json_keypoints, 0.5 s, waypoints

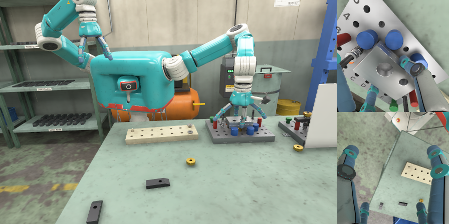R 353 40 321, 0 0 -100, 0 100 0, 126, tips 0 -73 123, 72 0 123, 0 72 123, -72 0 123. L 236 592 66, -4 0 -100, 93 36 -4, 51, tips 0 23 130, 95 0 109, 0 -41 130, -97 0 107. Base. Camera 1003 600 395, -87 -35 -36, -36 93 -4
{"right": {"points": [352.8, 39.9, 441.5, 352.5, -33.2, 321.5, 352.6, 112.9, 321.5], "thumb": [0.0, -72.5, 123.2], "index": [72.4, 0.0, 123.3], "middle": [0.0, 72.4, 123.3], "ring": [-72.4, 0.0, 123.3]}, "left": {"points": [241.5, 591.4, 185.5, 269.5, 604.9, 64.3, 203.3, 579.1, 67.0], "thumb": [0.0, 23.3, 129.9], "index": [95.1, 0.0, 108.6], "middle": [0.0, -41.2, 130.5], "ring": [-97.0, 0.0, 107.2]}, "base": [0.0, 0.0, 0.000]}

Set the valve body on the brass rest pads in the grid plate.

{"right": {"points": [352.4, 39.5, 441.7, 352.3, -33.5, 321.7, 352.3, 112.6, 321.7]}, "left": {"points": [241.6, 590.7, 179.9, 262.8, 601.5, 59.0, 210.1, 581.0, 61.2], "thumb": [0.0, 12.9, 127.1], "index": [97.9, 0.0, 105.9], "middle": [0.0, -24.8, 128.9], "ring": [-97.9, 0.0, 106.3]}}
